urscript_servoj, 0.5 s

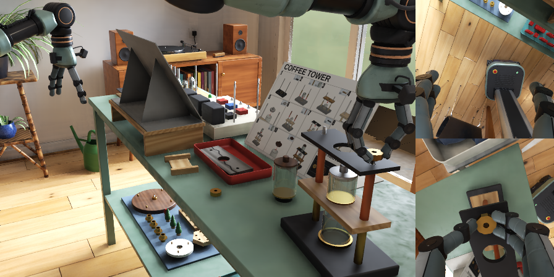R joints 7 62 60 63 -82 -163, 384 -685 252, 0 0 -100, -72 69 0, 19, tips 0 -18 145, 12 18 146, -12 18 146. L joints -4 0 110 0 -106 90, 389 238 193, 0 0 -100, 0 -100 0, 126, tips 0 75 145, 12 -74 147, -12 -74 147. Torso joints 940. Base. Camera -304 -889 525, 72 60 -36, 64 -77 0
servoj([0.1140, 1.0843, 1.0423, 1.0931, -1.4339, -2.8434]) # right
rq_move(216) # right
set_thumb([0.000, -0.018, 0.145]) # right
set_index([0.012, 0.018, 0.146]) # right
set_middle([-0.012, 0.018, 0.146]) # right
servoj([-0.0719, 0.0074, 1.9283, 0.0069, -1.8568, 1.5731]) # left
rq_move(0) # left
set_thumb([0.000, 0.075, 0.145]) # left
set_index([0.012, -0.074, 0.147]) # left
set_middle([-0.012, -0.074, 0.147]) # left
set_torso([0.940])
set_base([0.000, 0.000, 0.0000])

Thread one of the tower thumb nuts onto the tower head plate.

servoj([0.1154, 1.0765, 1.0373, 1.0861, -1.4292, -2.8458]) # right
rq_move(246) # right
set_thumb([0.000, 0.001, 0.136]) # right
set_index([0.012, 0.002, 0.140]) # right
set_middle([-0.012, 0.001, 0.139]) # right
set_base([0.000, 0.000, -0.0003])
